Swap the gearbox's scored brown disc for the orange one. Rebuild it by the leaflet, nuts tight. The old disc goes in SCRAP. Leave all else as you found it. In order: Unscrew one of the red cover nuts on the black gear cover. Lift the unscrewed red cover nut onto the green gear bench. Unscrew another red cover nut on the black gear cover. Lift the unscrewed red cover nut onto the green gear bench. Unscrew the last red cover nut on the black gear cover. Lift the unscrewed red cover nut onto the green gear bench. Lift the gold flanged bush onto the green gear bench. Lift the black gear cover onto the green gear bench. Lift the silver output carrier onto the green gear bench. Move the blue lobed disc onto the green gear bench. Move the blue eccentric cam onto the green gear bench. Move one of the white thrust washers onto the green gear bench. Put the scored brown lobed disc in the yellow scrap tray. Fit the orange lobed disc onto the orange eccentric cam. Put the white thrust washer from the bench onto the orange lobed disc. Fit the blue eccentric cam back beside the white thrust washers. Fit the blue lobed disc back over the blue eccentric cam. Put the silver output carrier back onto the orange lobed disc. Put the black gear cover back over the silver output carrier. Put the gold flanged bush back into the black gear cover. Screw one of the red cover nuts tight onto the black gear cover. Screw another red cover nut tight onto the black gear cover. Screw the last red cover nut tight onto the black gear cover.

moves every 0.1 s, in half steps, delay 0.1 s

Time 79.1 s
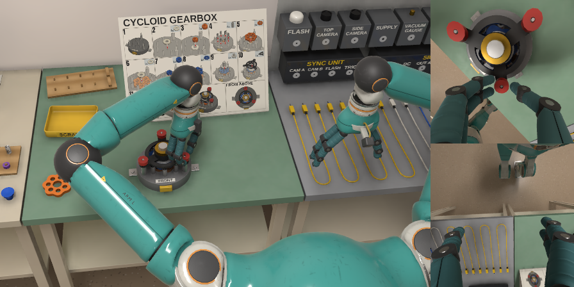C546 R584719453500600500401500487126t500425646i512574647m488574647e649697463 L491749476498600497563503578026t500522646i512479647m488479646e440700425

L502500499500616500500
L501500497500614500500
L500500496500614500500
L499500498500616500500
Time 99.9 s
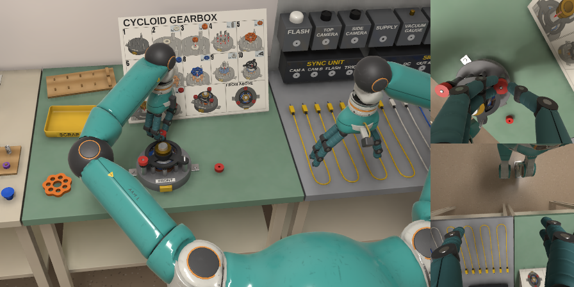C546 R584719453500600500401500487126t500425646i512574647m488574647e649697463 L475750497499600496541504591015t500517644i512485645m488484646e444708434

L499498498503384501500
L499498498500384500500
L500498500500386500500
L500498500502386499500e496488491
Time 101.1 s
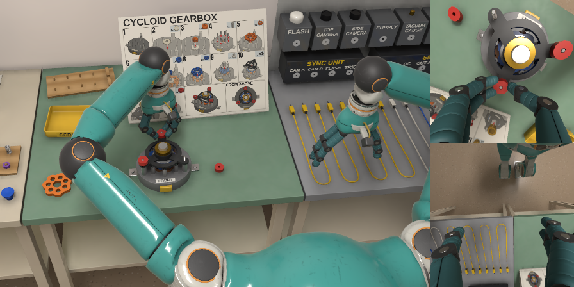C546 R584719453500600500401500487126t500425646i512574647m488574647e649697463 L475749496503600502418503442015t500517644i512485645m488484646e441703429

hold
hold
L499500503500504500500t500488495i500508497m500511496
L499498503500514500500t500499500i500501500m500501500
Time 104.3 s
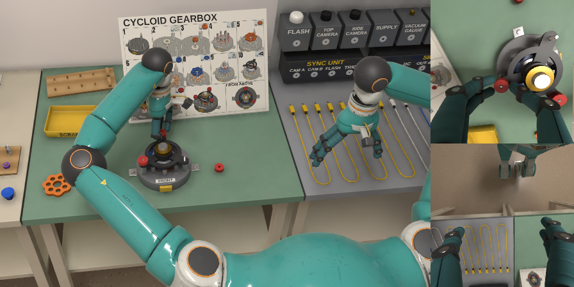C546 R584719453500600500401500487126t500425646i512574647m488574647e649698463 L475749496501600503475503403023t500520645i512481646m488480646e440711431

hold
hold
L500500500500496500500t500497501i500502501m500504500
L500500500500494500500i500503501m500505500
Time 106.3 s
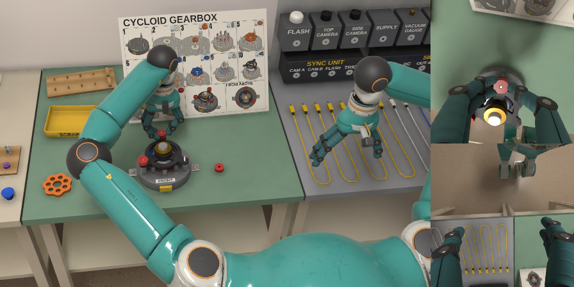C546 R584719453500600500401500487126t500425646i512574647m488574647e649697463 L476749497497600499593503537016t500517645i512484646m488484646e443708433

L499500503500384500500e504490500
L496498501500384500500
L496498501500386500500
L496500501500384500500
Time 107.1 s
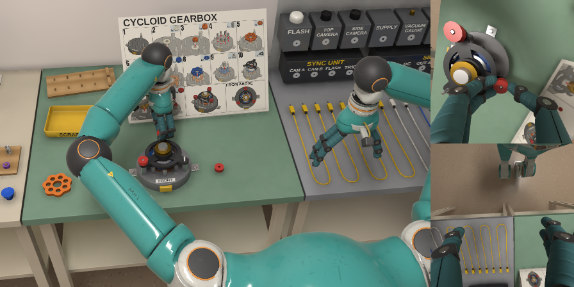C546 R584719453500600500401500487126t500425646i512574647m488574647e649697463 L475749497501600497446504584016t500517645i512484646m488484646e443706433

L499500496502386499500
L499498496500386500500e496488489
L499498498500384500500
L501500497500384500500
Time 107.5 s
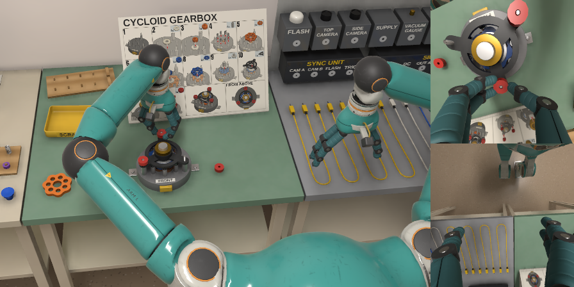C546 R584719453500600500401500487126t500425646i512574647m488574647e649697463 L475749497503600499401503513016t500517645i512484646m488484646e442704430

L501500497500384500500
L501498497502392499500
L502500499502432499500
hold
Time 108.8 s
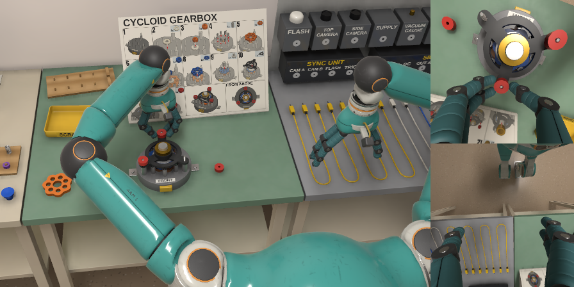C546 R584719453500600500401500487126t500425646i512574647m488574647e649697463 L475749497503600501404503474022t500520645i512481646m488481646e442703429

L501498502500616500500t500501500m500499500e506504510
L501500502498616501500m500499500
L501500502498616501500i500499500m500499500
L501502502500616500500t500501500m500499500
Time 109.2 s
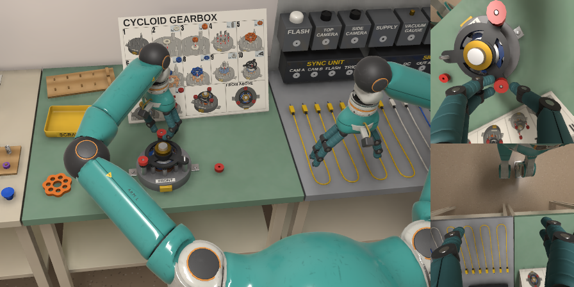C546 R584719453500600500401500487126t500425646i512574647m488574647e649697463 L475749497503600497418504557024t500521645i512480646m488480646e443705431

L503500501500616500500e505504507
L503500501500618500500
L503500501500618500500
L502500499500616500500e501504504
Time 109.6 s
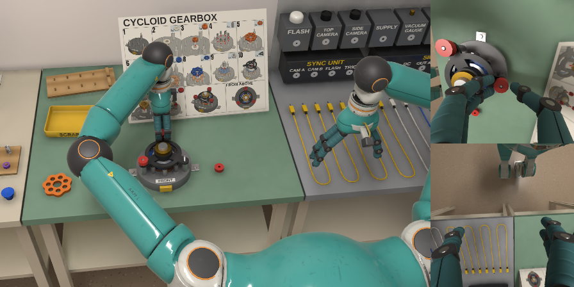C546 R584719453500600500401500487126t500425646i512574647m488574647e649697463 L475749497500600496493504600026t500522645i512479646m488479646e444706433

L502500499500616500500
L502500499500616500500
L501500497500616500500
L501500497500616500500e497500497
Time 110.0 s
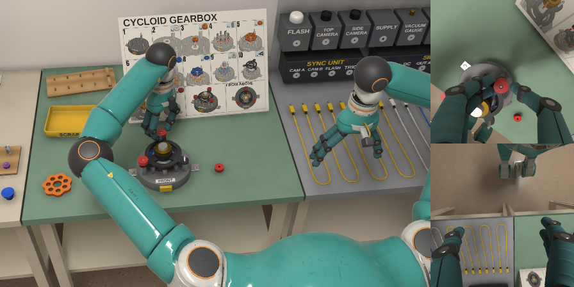C546 R584719453500600500401500487126t500425646i512574647m488574647e649697463 L476749497498600497573504569026t500522645i512479646m488479646e444708434

L501500497500616500500
L501500497500616500500
L499500498501616502500
L499500498500616500500
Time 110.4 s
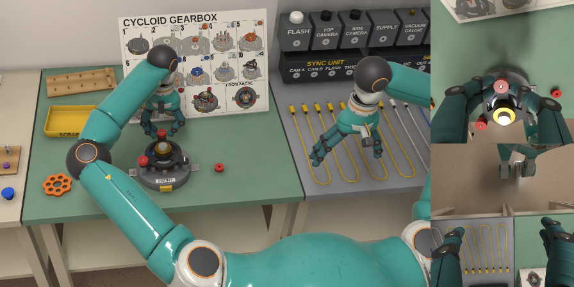C546 R584719453500600500401500487126t500425646i512574647m488574647e649697463 L476749497497600500599503487026t500522645i512479646m488479646e443709433

L499500498498616501500e493504492
L497500499498616501500
L497500499500616500500
L497502499500616500500
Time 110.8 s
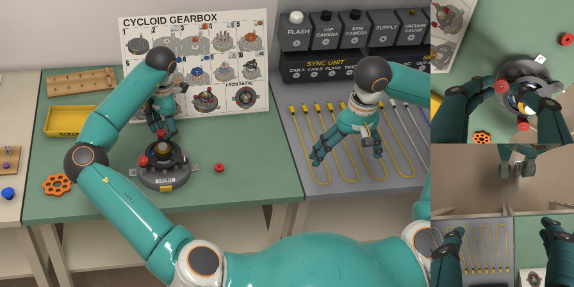C546 R584719453500600500401500487126t500425646i512574647m488574647e649697463 L476749496498600502553503415026t500522645i512479646m488479646e441710432

L497502499500616500500e497500497
L498502501498610501500
L498500501500568500500
L500502500500524500500
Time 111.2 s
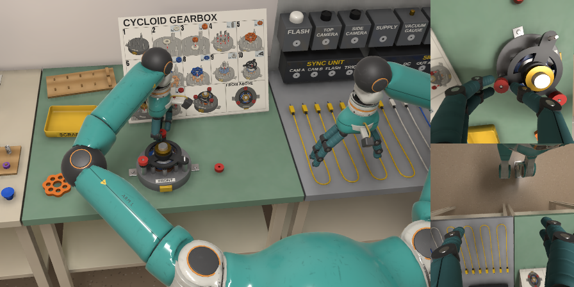C546 R584719453500600500401500487126t500425646i512574647m488574647e649697463 L475749496501600503475503403026t500522645i512479646m488479646e440711431

hold
hold
L500500500500496500500t500496500i500504500m500504500
L500500500500494500500i500505500m500505500
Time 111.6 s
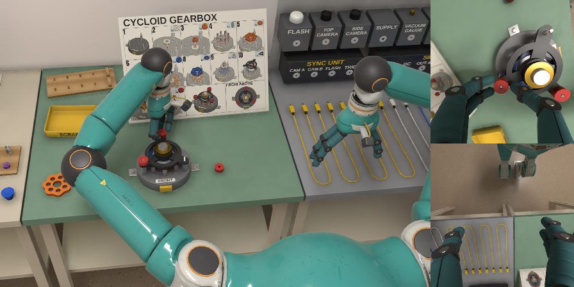C546 R584719453500600500401500487126t500425646i512574647m488574647e649697463 L475749496501600503471503404026t500522645i512479646m488479646e440712431

L500500500500492500500t500496500
L502500499500492500500t500496500i500505500m500505500
L502500499500490500500t500497499i500502499m500502499
L500500500500482500500t500492497i500506498m500507498
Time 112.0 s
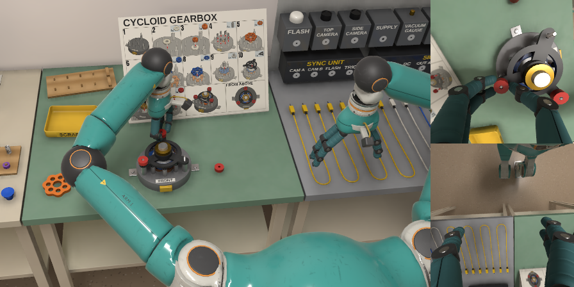C546 R584719453500600500401500487126t500425646i512574647m488574647e649697463 L475749496501600503476503403019t500519646i512483647m488483647e440712431

L500500500500454500500t500486494i500511496m500511496
L503498501500422500500t500485493i500512495m500512495
L503498501500402500500t500484494i500513496m500512496
L503498501502390499500e505488502
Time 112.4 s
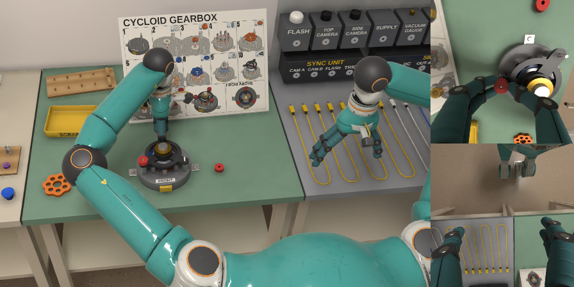C546 R584719453500600500401500487126t500425646i512574647m488574647e649697463 L475749496499600503520503402016t500517645i512484646m488484646e441711432

L503498501502384499500i500512496m500511496
L503498501502384499500
L501500504500384500500
L501500504500384500500
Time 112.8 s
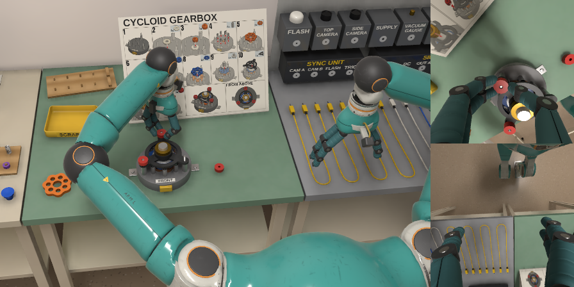C546 R584719453500600500401500487126t500425646i512574647m488574647e649697463 L476749496497600501587503452016t500517645i512484647m488484646e442710432

L501498504500384500500e508490505
L500500504500384500500
L499500503501384502500
L499498503501384502500
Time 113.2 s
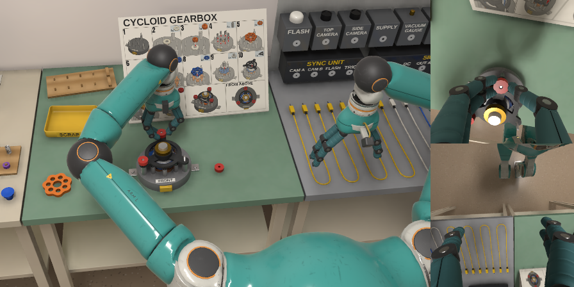C546 R584719453500600500401500487126t500425646i512574647m488574647e649697463 L476749497497600498593504537016t500517645i512484647m488484646e443708434

L497500503502384499500e502492499
L496500501502384499500
L496498501500384500500
L496500501500384500500
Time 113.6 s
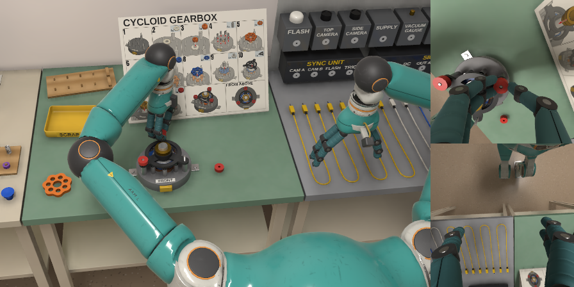C546 R584719453500600500401500487126t500425646i512574647m488574647e649697463 L476749497499600496520504598016t500517645i512484647m488484646e444707434

L496500500500384500500e497490493
L497500499500384500500
L497500499500386500500
L497500497500386500500
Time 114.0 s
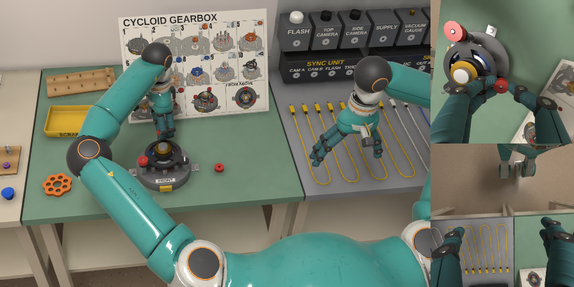C546 R584719453500600500401500487126t500425646i512574647m488574647e649697463 L475749497502600497446504584016t500517645i512484647m488484646e443706433

L499500496500384500500
L499500496500384500500e496486489
L499500496500384500500
L501498497500384500500
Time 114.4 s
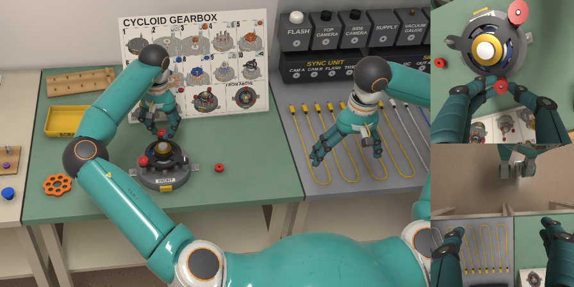C546 R584719453500600500401500487126t500425646i512574647m488574647e649697463 L475749497503600500400503502016t500517645i512484647m488484646e442704430

L501500497500384500500
L501500497500392500500
L501500497500434500500
L502500499500478500500
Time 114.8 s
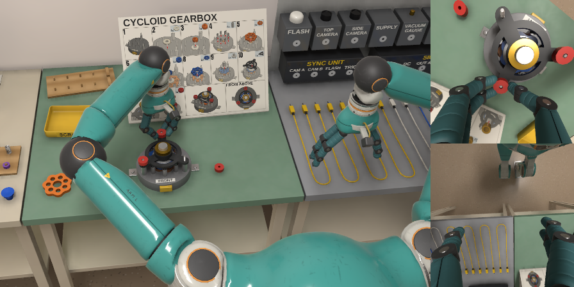C546 R584719453500600500401500487126t500425646i512574647m488574647e649697463 L475749497503600502422503437016t500517645i512484647m488484646e441703429

L502500499500496500500
hold
hold
L500500500500504500500t500489495i500509496m500508497
L500500500500514500500t500496499i500503499m500503499
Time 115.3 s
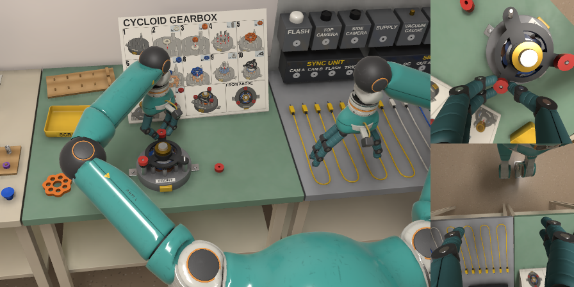C546 R584719453500600500401500487126t500425646i512574647m488574647e649697463 L475749496502600502425503434016t500517645i512484647m488484646e441703429

L500498500500548500500t500501500i500499500m500499500
L501498502500584500500t500502500i500498500m500498500
L501498502500604500500t500503500i500497500m500497500e505502507
L501498502500614500500t500503500i500497500m500497500
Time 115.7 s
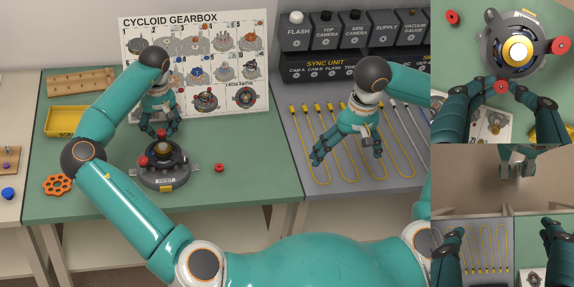C546 R584719453500600500401500487126t500425646i512574647m488574647e649697463 L475749497503600501407503464019t500519646i512482647m488483647e441704429

L501498502500616500500
L499500503498616501500m500498500
L501500502498616501500
L503500501500616500500e504502505
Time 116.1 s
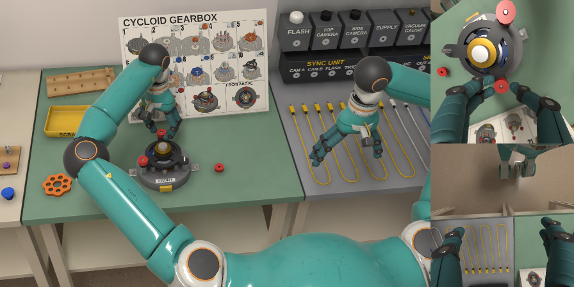C546 R584719453500600500401500487126t500425646i512574647m488574647e649697463 L475749497503600498412504548025t500522646i512479647m488480647e443705431

L501500502500616500500
L503500501500618500500
L503502501500616500500
L502500499500616500500
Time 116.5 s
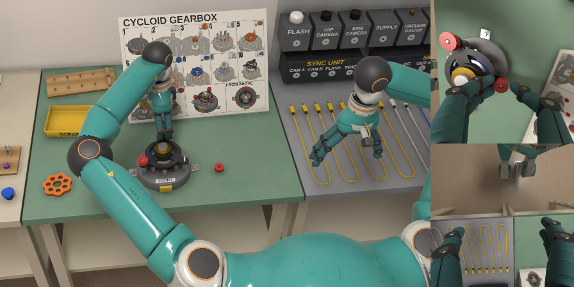C546 R584719453500600500401500487126t500425646i512574647m488574647e649697463 L475749497501600496482504598026t500522646i512479647m488479647e444706433

L502500499500616500500e500502500
L502498499500616500500
L501498497500616500500
L501500497500616500500
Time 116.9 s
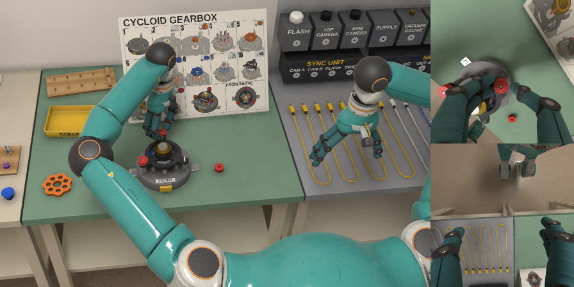C546 R584719453500600500401500487126t500425646i512574647m488574647e649697463 L476749497498600497564504576026t500522646i512479647m488479647e444707434

L499500498500616500500e497500497
L499502498500616500500
L501500497500616500500
L499500498500618500500
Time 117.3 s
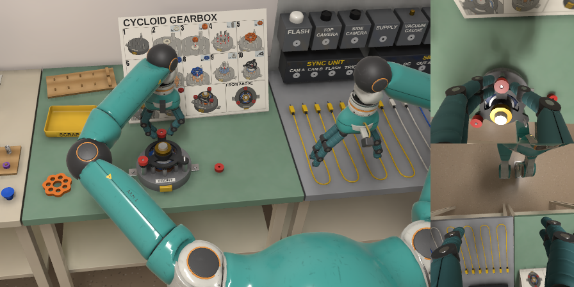C546 R584719453500600500401500487126t500425646i512574647m488574647e649698463 L476749497497600500600503499026t500522646i512479647m488479647e443708433

L499500498498618501500
L499500498498616501500e493504492
L499502498500616500500
L497502499500616500500
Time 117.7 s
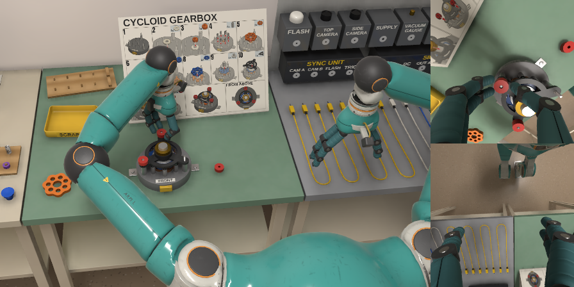C546 R584719453500600500401500487126t500425646i512574647m488574647e649697463 L476749496498600502562503421026t500522646i512479647m488479647e441710432

L496502501500616500500
L496502501500608500500
L498502501500568500500e500496500
hold
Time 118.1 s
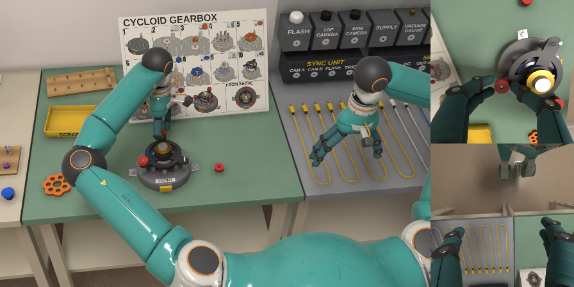C546 R584719453500600500401500487126t500425646i512574647m488574647e649697463 L475749496501600503481504402026t500522646i512479647m488479647e440712431

hold
L502500499500500500500
Lt500495500i500505500m500504500
L500500500500496500500i500506500m500505500
L500500500500494500500t500495500m500505500
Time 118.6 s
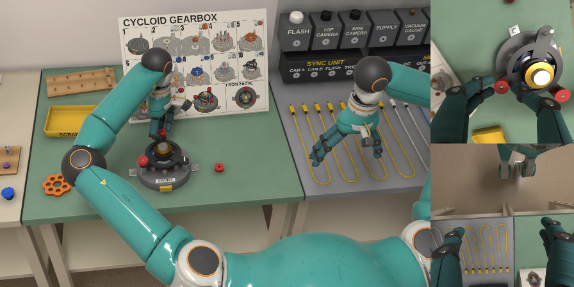C546 R584719453500600500401500487126t500425646i512574647m488574647e649697463 L475749496501600503471503405024t500521646i512480647m488480647e440711431

L500500500500494500500t500500499i500506500m500505500
L500500500500492500500t500498499i500502499m500501499
L500500500500490500500t500492497i500506497m500505498
L500500500500482500500t500485495i500510496m500509497
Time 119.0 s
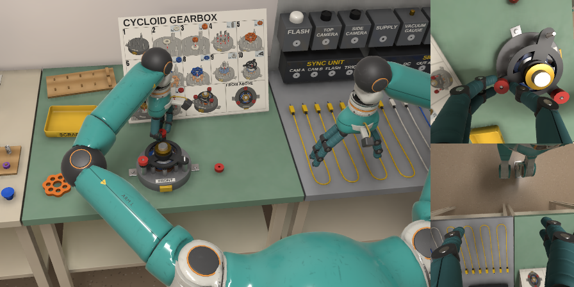C546 R584719453500600500401500487126t500425646i512574647m488574647e649697463 L475749496501600503476503403019t500520646i512483648m488483647e440711431

L502500499500454500500t500482493i500513495m500512496
L502498499500422500500
L503498501500402500500m500512495
L503498501500390500500
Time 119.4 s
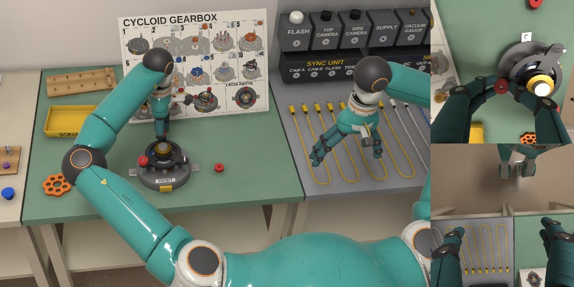C546 R584719453500600500401500487126t500425646i512574647m488574647e649697463 L475749496500600503510503401016t500517645i512484647m488484646e441711431

L501498502502384499500
L501500502502384499500e505490502
L501498502500384500500
L501498502500384500500
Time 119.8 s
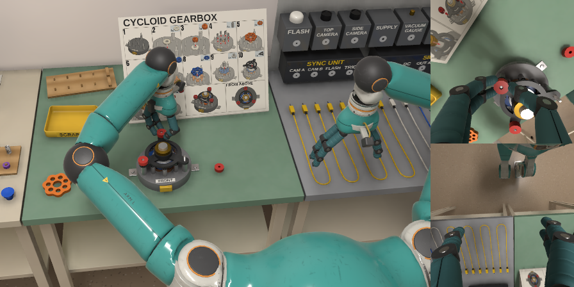C546 R584719453500600500401500487126t500425646i512574647m488574647e649697463 L476749496497600502582503442016t500517645i512484646m488484646e442710432

L501500502500384500500
L501498502500384500500e508488505
L499498503500384500500
L499498503503384501500
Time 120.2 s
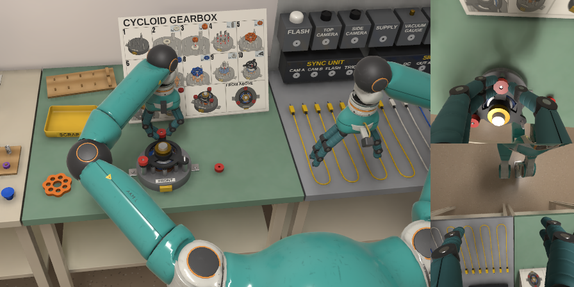C546 R584719453500600500401500487126t500425646i512574647m488574647e649697463 L476749497497600498596503526016t500517645i512484646m488484646e443708434

L498498501501384502500
L498500501500386500500
L498500501500386500500e501490497
L498498501502384499500
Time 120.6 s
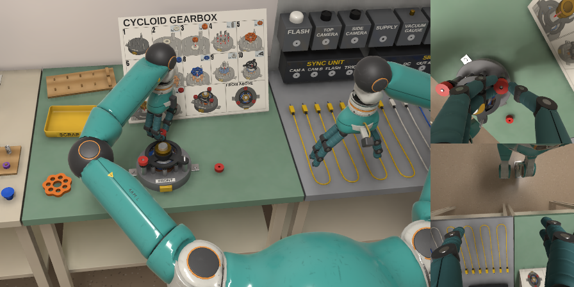C546 R584719453500600500401500487126t500425646i512574647m488574647e649697463 L476749497498600496541504591016t500517645i512484646m488484646e444708434

L498498501502384499500
L497500499500384500500
L497500499500384500500
L497498499500384500500e496490491
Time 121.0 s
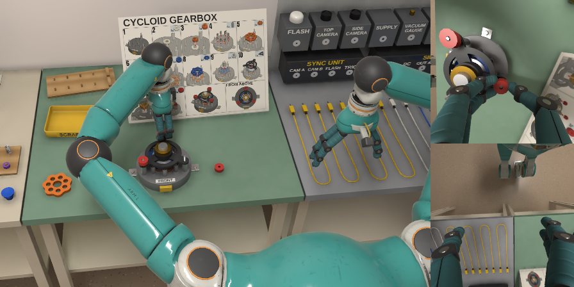C546 R584719453500600500401500487126t500425646i512574647m488574647e649697463 L475749497502600497456504590016t500517645i512484647m488484646e443706433

L499498498500384500500
L499498498500384500500
L499498498500384500500
L499500498500384500500e496488489
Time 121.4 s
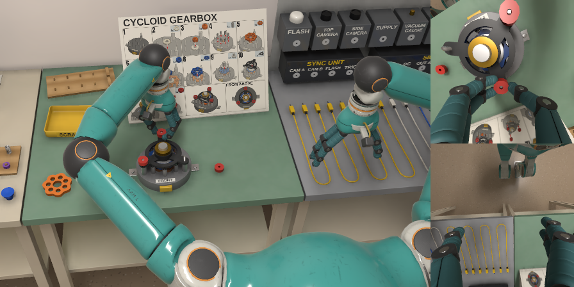C546 R584719453500600500401500487126t500425646i512574647m488574647e649697463 L475749497503600499403503523016t500517645i512484647m488484646e442705431

L501500497502384499500
L501498497502392499500
L500500500500434500500
L500500500500476500500
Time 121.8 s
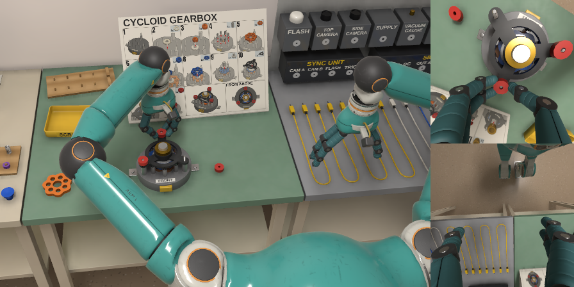C546 R584719453500600500401500487126t500425646i512574647m488574647e649697463 L475749496503600502419503442016t500517645i512484647m488484646e441703429

L500498500500496500500
hold
Lt500488496i500510497m500509497
L500500500500504500500t500496499i500503499m500503499
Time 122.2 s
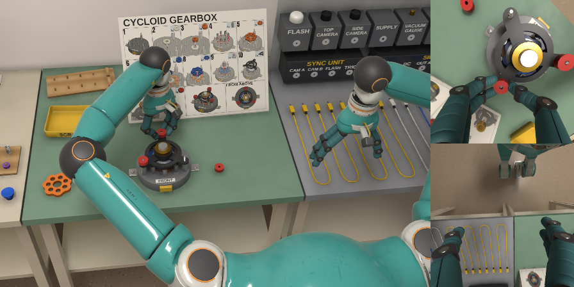C546 R584719453500600500401500487126t500425646i512574647m488574647e649697463 L475749496502600502425503434016t500517645i512484647m488484646e441703429

L500500500500514500500t500501500i500499500m500499500
L498498501500548500500t500502500i500498500m500498500
L499498503500584500500t500503500i500497500m500497500
L501498502498604501500m500497500
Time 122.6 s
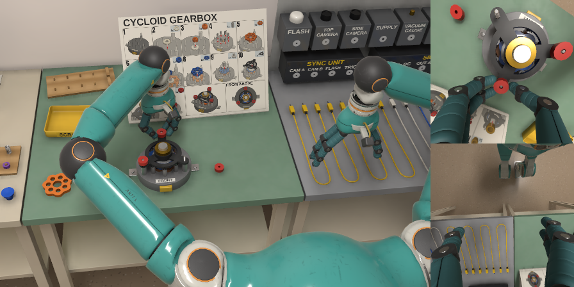C546 R584719453500600500401500487126t500425646i512574647m488574647e649697463 L475749497503600502411503455020t500520646i512481647m488482646e441703429

L501498502498612501500t500502500e507500508
L501500502500616500500i500498500
L501498502500616500500m500499500
L501500502500616500500
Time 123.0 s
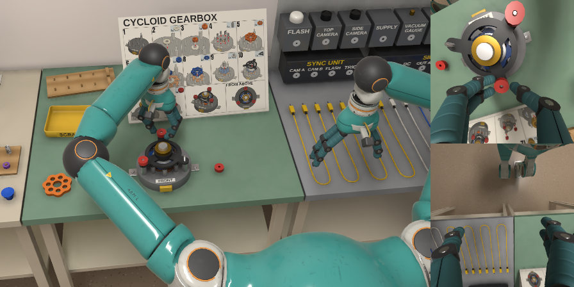C546 R584719453500600500401500487126t500425646i512574647m488574647e649697463 L475748497503600498408504538025t500522646i512480647m488480647e442704431

L501500502500618500500m500499500
L501500502499616503500
L503500501500616500500e505504507
L502500499500616500500
